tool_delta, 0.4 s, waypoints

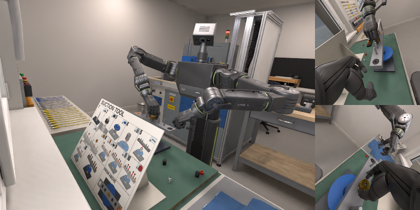R -1 297 827, -1 100 1, 67 1 -74, 20, tips 13 16 104, 13 62 105, 5 36 62, -8 33 53, -18 33 48. L 136 291 676, 5 96 26, 97 1 -23, 17, tips 14 -19 90, 14 -60 92, 5 -37 62, -8 -34 55, -18 -33 50. Base. Camera 1273, 2 27 96, 100 -8 0

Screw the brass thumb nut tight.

R499497500499500398500t500500500i500500500m500500500r500500502l501500502 L500499500500500500501t499500500m500500500r500500500l500500500 B500500500
